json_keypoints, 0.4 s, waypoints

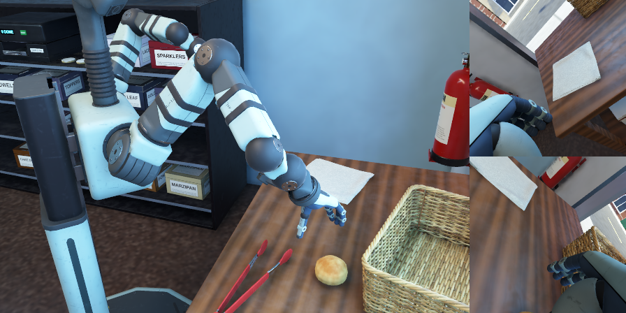R 402 -464 103, 1 0 -100, 99 13 1, 81, tips 13 -10 103, 18 89 104, 3 90 105, -11 90 102. L 435 67 206, 1 0 -100, -87 50 -1, 62, tips 12 -2 104, 18 -77 106, 4 -76 105, -10 -77 102. Camera -61 -1083 673, 36 81 -46, 91 -42 -4
{"right": {"points": [401.5, -463.5, 223.2, 352.4, -470.5, 102.9, 452.1, -457.1, 103.5], "thumb": [12.5, -10.4, 103.3], "index": [17.7, 89.0, 104.3], "middle": [3.3, 89.6, 105.3], "ring": [-10.5, 89.9, 102.2]}, "left": {"points": [434.7, 67.2, 326.3, 399.9, 87.1, 206.0, 470.7, 46.4, 206.5], "thumb": [12.3, -2.2, 104.2], "index": [17.6, -76.6, 105.8], "middle": [3.5, -76.3, 105.2], "ring": [-10.3, -77.1, 102.1]}}

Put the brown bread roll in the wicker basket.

{"right": {"points": [403.4, -508.8, 192.6, 354.3, -516.8, 72.4, 453.7, -501.1, 72.8]}, "left": {"points": [434.7, 66.8, 326.4, 399.8, 86.6, 206.1, 470.8, 45.8, 206.6], "thumb": [12.8, -1.7, 105.0], "index": [17.6, -76.8, 105.7], "middle": [3.5, -76.5, 105.2], "ring": [-10.4, -77.3, 102.1]}}
